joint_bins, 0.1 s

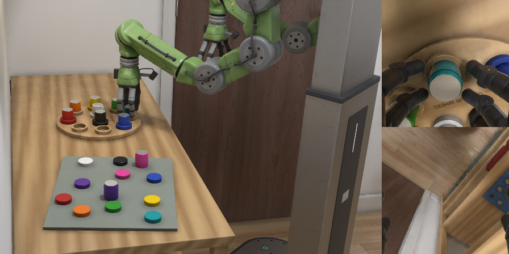R joints -17 -36 88 66 105 165 32, 410 -97 140, 0 0 -100, 0 100 0, 126, tips 18 -74 147, 18 74 147, -18 74 147, -18 -74 147. L joints 9 -8 50 69 123 144 54, 492 262 46, 0 0 -100, -50 87 0, 42, tips 19 29 146, 18 -29 146, -18 -27 146, -18 28 146. Torso joints 683. Base. Camera -798 1706 802, 54 -75 -39, -80 -60 5

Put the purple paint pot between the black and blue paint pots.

128 128 128 128 128 128 128 255 128 128 128 128 128 128 128 128 128 128 128 128 128 128 128 128 128 128 128 80 128 128 128 128 128 128 128 128 128 128 128 128 128 128 128 128
